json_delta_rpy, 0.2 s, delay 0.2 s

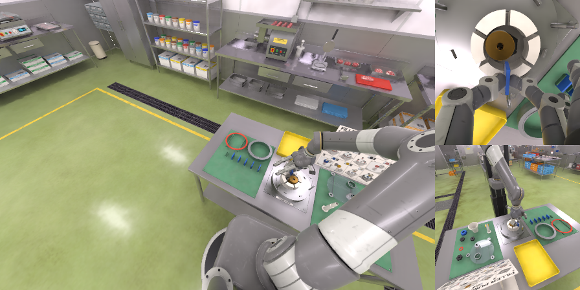R 577 -57 114, -4 7 -100, -41 91 8, 1, tips 0 -13 176, 30 98 176, 0 11 178, -30 97 176. Base. Camera 8 187 911, 55 25 -80, 41 -91 0

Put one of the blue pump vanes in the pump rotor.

{"arm": {"position": {"x": 0.1, "y": -0.2, "z": -1.2}}}
